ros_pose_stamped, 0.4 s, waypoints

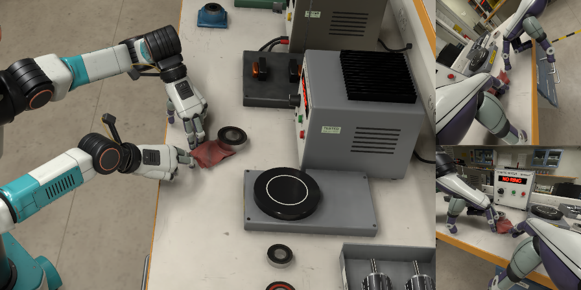R 484 312 13, -31 47 -83, 67 72 16, 93, tips 15 -10 122, 24 104 119, 6 105 123, -9 31 78, -18 32 70. L 429 413 16, -4 8 -100, -99 14 5, 90, tips 15 5 122, 24 -100 120, 6 -100 123, -9 -31 78, -18 -32 70. Camera 1336 -419 1075, -51 54 -67, 69 72 5
right_pose: {position: {x: 0.4838, y: 0.3120, z: 0.0129}, orientation: {x: -0.329, y: -0.897, z: -0.177, w: 0.236}}
right_gripper: {position: 0.0931}
right_thumb: {thumb_x: 0.0153, thumb_y: -0.0101, thumb_z: 0.1221}
right_index: {index_x: 0.0235, index_y: 0.1038, index_z: 0.1189}
right_middle: {middle_x: 0.0061, middle_y: 0.1051, middle_z: 0.1226}
right_ring: {ring_x: -0.0089, ring_y: 0.0313, ring_z: 0.0785}
right_little: {little_x: -0.0183, little_y: 0.0320, little_z: 0.0702}
left_pose: {position: {x: 0.4286, y: 0.4130, z: 0.0158}, orientation: {x: -0.655, y: 0.754, z: 0.043, w: 0.010}}
left_gripper: {position: 0.0897}
left_thumb: {thumb_x: 0.0153, thumb_y: 0.0050, thumb_z: 0.1221}
left_index: {index_x: 0.0240, index_y: -0.0995, index_z: 0.1204}
left_middle: {middle_x: 0.0062, middle_y: -0.0998, middle_z: 0.1226}
left_ring: {ring_x: -0.0091, ring_y: -0.0310, ring_z: 0.0783}
left_little: {little_x: -0.0185, little_y: -0.0320, little_z: 0.0699}

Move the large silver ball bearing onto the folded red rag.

right_pose: {position: {x: 0.4841, y: 0.3121, z: 0.0128}, orientation: {x: -0.329, y: -0.897, z: -0.177, w: 0.236}}
right_thumb: {thumb_x: 0.0155, thumb_y: -0.0103, thumb_z: 0.1223}
right_index: {index_x: 0.0234, index_y: 0.1031, index_z: 0.1188}
right_middle: {middle_x: 0.0058, middle_y: 0.1052, middle_z: 0.1226}
right_ring: {ring_x: -0.0092, ring_y: 0.0314, ring_z: 0.0776}
right_little: {little_x: -0.0181, little_y: 0.0322, little_z: 0.0710}
left_pose: {position: {x: 0.4351, y: 0.4279, z: 0.0470}, orientation: {x: -0.657, y: 0.753, z: 0.045, w: 0.011}}
left_gripper: {position: 0.0887}
left_thumb: {thumb_x: 0.0151, thumb_y: 0.0058, thumb_z: 0.1224}
left_index: {index_x: 0.0241, index_y: -0.0998, index_z: 0.1205}
left_middle: {middle_x: 0.0062, middle_y: -0.1000, middle_z: 0.1226}
left_ring: {ring_x: -0.0091, ring_y: -0.0308, ring_z: 0.0777}
left_little: {little_x: -0.0181, little_y: -0.0324, little_z: 0.0705}
